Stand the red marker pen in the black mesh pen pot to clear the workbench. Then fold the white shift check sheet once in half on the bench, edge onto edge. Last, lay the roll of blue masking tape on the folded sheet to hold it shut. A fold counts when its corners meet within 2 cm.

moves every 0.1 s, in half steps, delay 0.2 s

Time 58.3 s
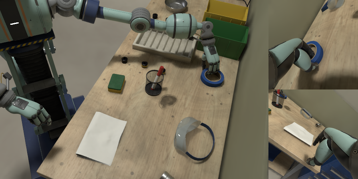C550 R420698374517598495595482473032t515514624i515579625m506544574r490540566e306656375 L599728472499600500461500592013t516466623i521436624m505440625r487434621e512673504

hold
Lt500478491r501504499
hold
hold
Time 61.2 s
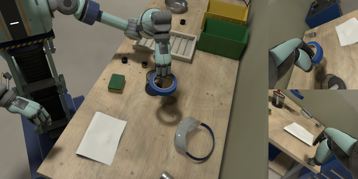C550 R420698374517598495595482473032t515514624i515579625m506544574r490540566e306656375 L529686424502600501488499599013t516466623i520436624m504440625r488435621e506690508

L411500443498508499500
L411500443500510500500
L411500441499510502500e492496431
L410502439497510501500e490494432
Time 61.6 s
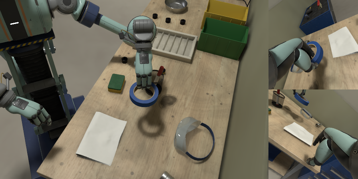C550 R420698374517598495595482473032t515514624i515579625m506544574r490540566e306656375 L510686411502600501494499600013t516466623i520436624m504440625r488435622e504692498

L413512442498508499500
L417526445500508500500
L425550452499510502500
L437570460497510501500
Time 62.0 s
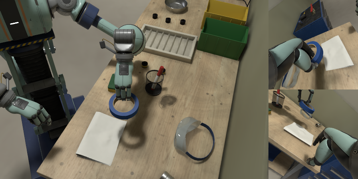C550 R420698374517598495595482473032t515514624i515579625m506544574r490540566e306656375 L491688398502600501501499600013t516466623i520436624m504440625r488435622e502692486

L449586468498510499500
L460588475498508499500
L470584482500506500500
L478572489500506500500
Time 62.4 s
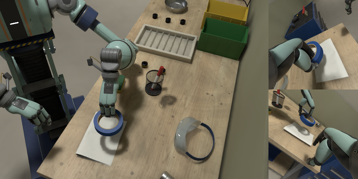C550 R420698374517598495595482473032t515514624i515579625m506544574r490540566e306656375 L479704389502600501508499600013t516466623i520436624m504440625r488435622e496699481

L487564494
L496558499
L499552504
L501544504
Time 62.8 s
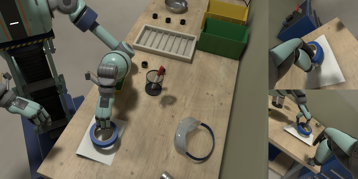C550 R420698374517598495595482473032t515514624i515579625m506544574r490540566e306656375 L475719387502600501511499599013t516466623i520436624m504440625r488435622e492706483

L501526504
L499508502
hold
hold
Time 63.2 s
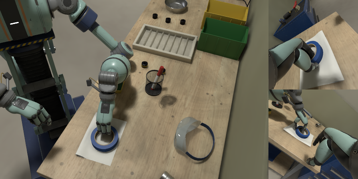C550 R420698374517598495595482473032t515514624i515579625m506544574r490540566e306656375 L475727387502600501511499599013t516466623i520436624m504440625r488435621e490709487

hold
L499500504
L499502504
L499504502
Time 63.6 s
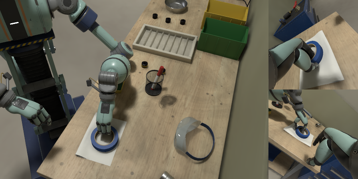C550 R420698374517598495595482473032t515514624i515579625m506544574r490540566e306656375 L475727387502600501511499599013t516466623i520436624m504440625r488435621e490710487

L499506502
L499498504
L499498504500500500500t503476490i500513496m500507497
hold
L499498502
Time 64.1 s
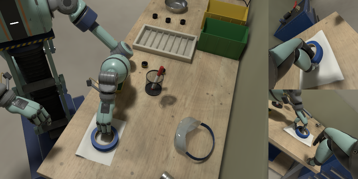C550 R420698374517598495595482473032t515514624i515579625m506544574r490540566e306656375 L475728387502600500511499599013t515466623i520437624m504440624r488435621e490710487

hold
hold
L497498501t501483494i500509497m500505498
Lt500495499i500503500m500501500r500501500
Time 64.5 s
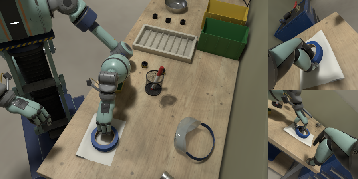C550 R420698374517598495595482473032t515514624i515579625m506544574r490540566e306656375 L475727387502600500511500599013t516466623i520437624m504440624r488436621e490710487

Lt500501500i500499500m500499500r500499500
hold
Li500499500m500499500r500498500
Lt500500499i500499500m500499500r500498500
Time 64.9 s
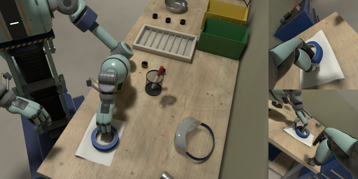C550 R420698374517598495595482473032t515514624i515579625m506544574r490540566e306656375 L475727387502600500511500599016t517468624i520435625m504439625r488436621e490710487

Lt500503500i500497500m500497500r500496500
Lt499509500i500492500m500491500r500493500
Lt499510501i500491501m500490501
Lt499507501i501495501
hold
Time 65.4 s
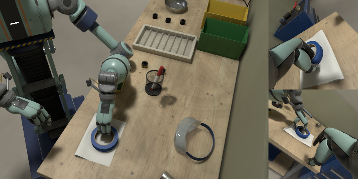C550 R420698374517598495595482473032t515514624i515579625m506544574r490540566e306656375 L475727387502600500511499599023t516471623i520431625m504435625r488431621e490710487

Li500502500m500499500
hold
hold
L499474504t500501500m500499500r500499500
L498450506i500499500m500498500
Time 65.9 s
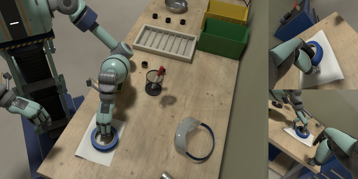C550 R420698374517598495595482473032t515514624i515579625m506544574r490540566e306656375 L475727387502600500511499599036t515479624i521427626m504428625r488427621e490710487

L494424513t500503500i500497500m500497500r500497500
L485410522t500501500i500499500m500499500r500499500
L476404538t500504500i500496500m500496500r500496500
L465412552t500501500i500499500m500499500r500499500
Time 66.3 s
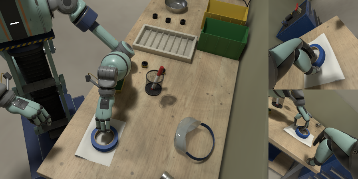C550 R420698374517598495595482473032t515514624i515579625m506544574r490540566e306656375 L475719388502600500511500599039t515480624i521426626m504426625r488426621e492707485

L460418561t500505500i500496500m500496500r500496500
L463422560t500501500i500499500m500499500r500499500e517466484
L468436549t500504500i500496500m500496500r500496500e524456489
L476452538t500506500i500494500m500494500r500494500e526456496
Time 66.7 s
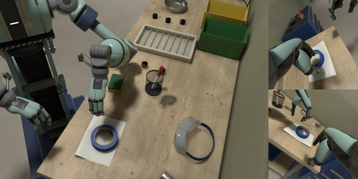C550 R420698374517598495595482473032t515514624i515579625m506544574r490540566e306656375 L468700397502600500511500599044t515482624i521423626m504423625r488423621e496701482

L487476523t500507500i500494500m500494500r500494500e514474494
L495490509
hold
hold
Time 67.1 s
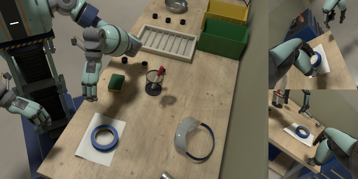C550 R420698374517598495595482473032t515514624i515579625m506544574r490540566e306656375 L464690405503600500511500599056t515489624i521417626m504417625r488417621e501693483

hold
hold
hold
hold
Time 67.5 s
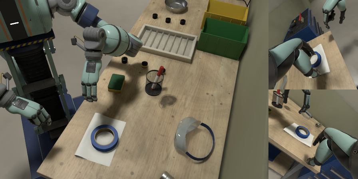C550 R420698374517598495595482473032t515514624i515579625m506544574r490540566e306656375 L464690405502600500511500599060t515491624i521416626m504416625r488416621e501693483

hold
hold
hold
hold
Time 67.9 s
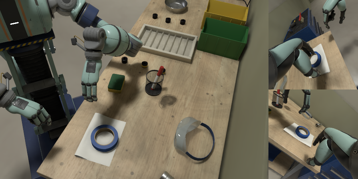C550 R420698374517598495595482473032t515514624i515579625m506544574r490540566e306656375 L464690405502600500511500599060t515491624i521416626m504416625r488416621e501693483

hold
hold
hold
hold
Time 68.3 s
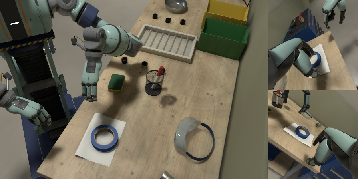C550 R420698374517598495595482473032t515514624i515579625m506544574r490540566e306656375 L464690405502600500511499599060t515491624i521416626m504416625r488416621e501693483

done
